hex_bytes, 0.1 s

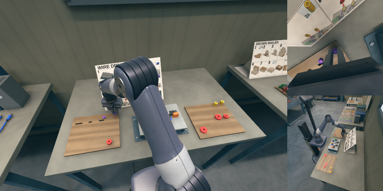R -180 636 466, 0 100 0, 99 0 -12, 16. Base. Head -10 46. Camera 677, 0 72 70, 100 0 0

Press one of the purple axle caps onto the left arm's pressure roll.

7F18B3763800800800FFF800800800800800
